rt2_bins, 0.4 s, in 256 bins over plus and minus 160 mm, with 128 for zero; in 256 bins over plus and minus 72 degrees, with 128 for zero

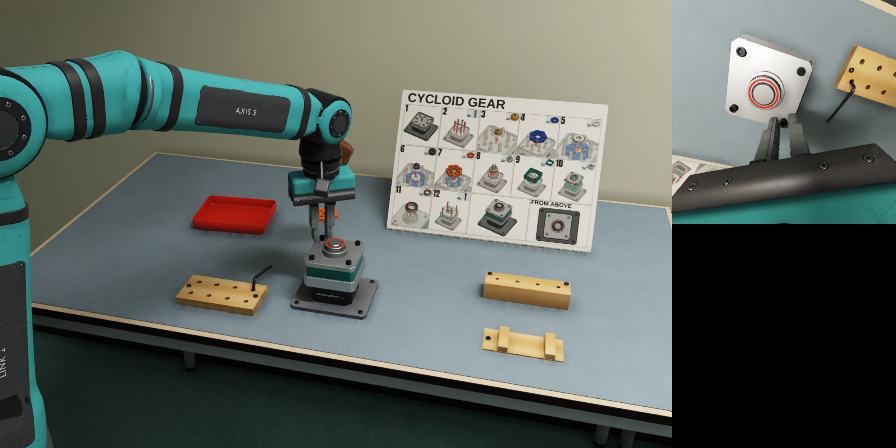R 578 -362 111, -1 1 -100, -40 92 1, 14. Camera -499 -557 749, 86 14 -49, 15 -99 -1

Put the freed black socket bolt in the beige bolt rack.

0 128 128 128 128 128 46 223
